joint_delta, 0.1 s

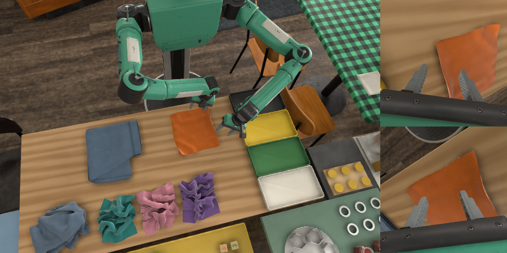R joints 99 9 -115 110 -86 77 -62, 427 -4 93, -3 -22 -97, 34 92 -22, 60. L joints 76 39 -90 98 -88 63 35, 587 91 86, -1 -41 -91, -36 -85 39, 60. Torso joints 642. Base. Camera 1034 -239 1293, -39 13 -91, 25 97 3

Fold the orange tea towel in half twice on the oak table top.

R507574502543479464554500 L515496494518489525439500 B500500500
